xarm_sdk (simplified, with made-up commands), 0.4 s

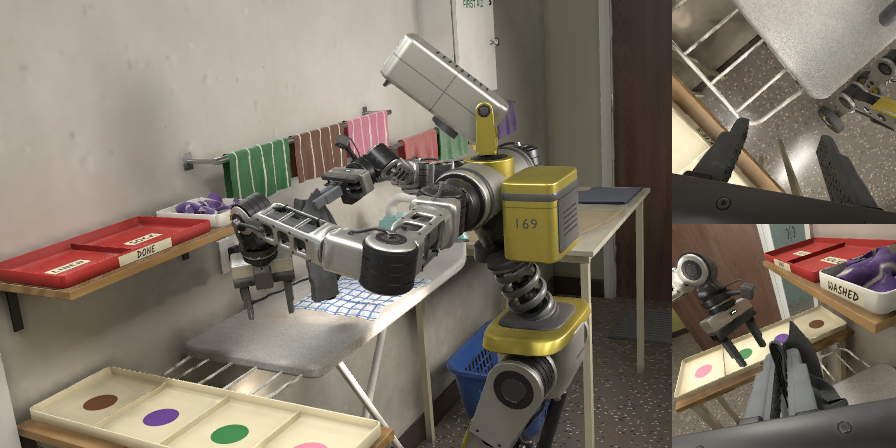R 349 199 1180, 28 92 -26, 96 -29 0, 8. L 313 433 1031, 15 -26 -95, -79 -61 4, 65. Base. Camera -568 1483 1513, 55 -80 -24, -84 -54 -10
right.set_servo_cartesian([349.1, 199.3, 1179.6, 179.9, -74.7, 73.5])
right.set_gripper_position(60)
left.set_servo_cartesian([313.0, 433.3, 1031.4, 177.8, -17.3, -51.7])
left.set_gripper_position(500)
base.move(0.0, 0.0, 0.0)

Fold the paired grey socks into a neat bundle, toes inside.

right.set_servo_cartesian([344.9, 196.7, 1196.2, 178.8, -74.9, 76.3])
right.set_gripper_position(47)
left.set_servo_cartesian([311.4, 412.5, 1035.9, 174.4, -31.6, -56.9])
